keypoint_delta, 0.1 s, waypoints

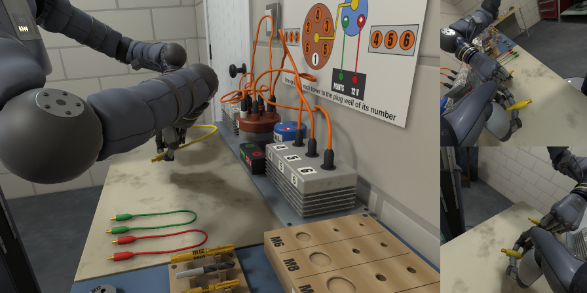R -149 276 629, -22 97 -9, -46 -3 89, 3, tips 18 34 106, 18 58 108, 7 45 62, -10 43 55, -22 42 50. L -160 255 763, -14 99 -2, -17 0 99, 2, tips 19 -34 107, 20 -57 108, 6 -45 63, -10 -43 55, -22 -41 51. Base. Camera 321, -2 37 93, 100 6 0

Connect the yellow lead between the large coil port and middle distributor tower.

R507468473582503537590505531t501510495i502489494m500500500r500500500l501500500 L494453500592494515592494525t501490495i501510495m500501500r500500500l501501501 B500500500
